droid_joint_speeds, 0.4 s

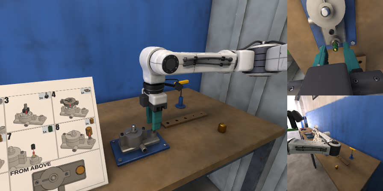R joints 28 78 -93 120 79 -93 -3, 756 198 83, -1 0 -100, 100 10 -1, 36. Torso joints 415. Base. Camera 354 363 364, 88 -29 -37, -31 -95 -2

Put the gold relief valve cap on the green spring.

[0.00, 0.06, 0.04, 0.02, 0.07, -0.01, 0.02, 0.62, 0.004, 0.000, 0.000, 0.000]
